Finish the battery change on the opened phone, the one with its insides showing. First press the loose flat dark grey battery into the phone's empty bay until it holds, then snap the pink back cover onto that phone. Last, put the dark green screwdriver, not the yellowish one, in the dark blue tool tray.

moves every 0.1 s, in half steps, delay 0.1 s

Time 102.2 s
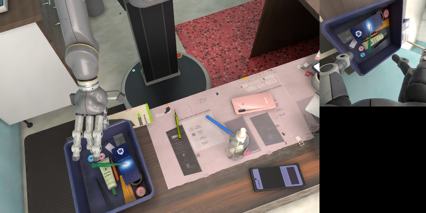C559 R429694341495585448498448415109t500433676i530625657m500565678r470624657e436555434

R505486519492502507500e446508538
R508488520492502507500
R508490520492502507500
R510486531487504511500
R516478545483506517500
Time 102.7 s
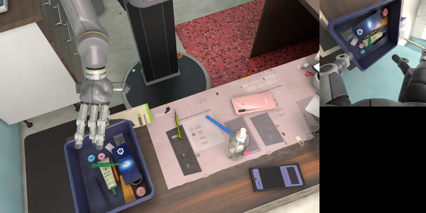C559 R430690346488580442501441419110t500432676i530625657m500566678r470624657e422556444

R515478537486504514500
R508490516
R501500502499500503500
hold
R500500500
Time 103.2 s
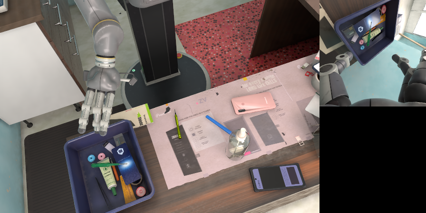C559 R432687352480574436504435424110t500432676i530625657m500566678r470624657e419556449

hold
hold
hold
hold
hold
